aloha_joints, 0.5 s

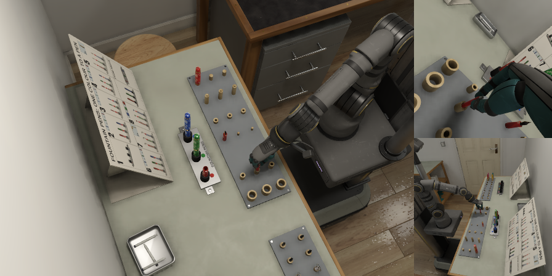R joints -24 -17 -7 132 -24 30 34, 408 85 923, 0 0 -100, 100 0 0, 0, tips 13 32 105, 14 48 106, 6 37 57. Torso joints 434. Base. Camera 776 476 2148, -19 -39 -90, -92 38 3
[-0.426, -0.290, -0.125, 2.309, -0.419, 0.532, 0.597, 0.00, 0.013, 0.032, 0.105, 0.014, 0.048, 0.106, 0.006, 0.037, 0.057, 0.434, 0.000, 0.000, 0.000]

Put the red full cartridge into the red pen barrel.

[-0.434, -0.301, -0.129, 2.283, -0.403, 0.569, 0.578, 0.00, 0.013, 0.038, 0.103, 0.015, 0.041, 0.104, 0.005, 0.037, 0.056, 0.434, 0.000, 0.000, 0.000]
